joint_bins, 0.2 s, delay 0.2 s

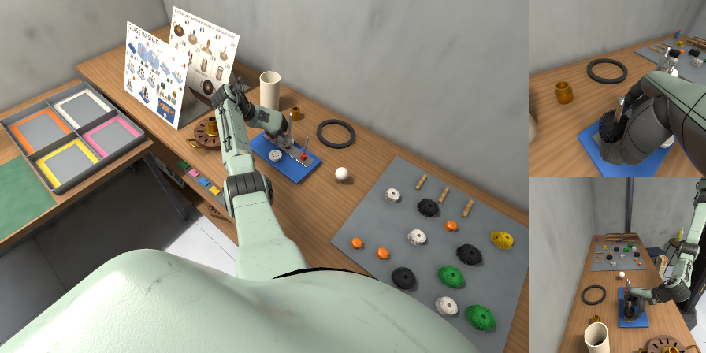R joints -55 48 49 -44 -94 122, 625 495 78, 38 20 -91, 46 -89 0, 44, tips 19 14 148, 20 100 150, 8 53 83, -13 49 75. Torso joints 658. Base. Camera 83 48 767, 42 38 -82, 67 -74 0

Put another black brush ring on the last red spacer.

123 118 159 125 110 117 97 128 128 128 128 128 128 128 128 128 128 128 128 128 128 128 128
